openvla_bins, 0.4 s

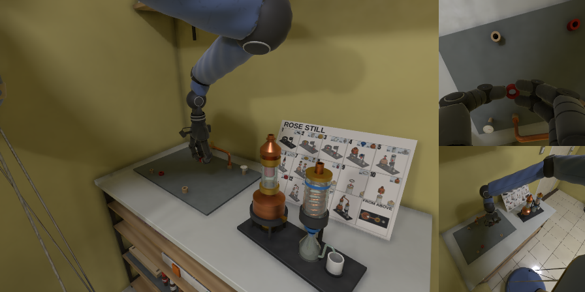R -74 63 986, 5 92 40, -49 -33 81, 13, tips 0 -21 158, 15 15 160, -15 16 160. Base. Camera 535, -5 -92 -38

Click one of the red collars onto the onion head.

151 98 78 128 128 128 0 128 128 128 128 128 128 128 128 128 128 128 128
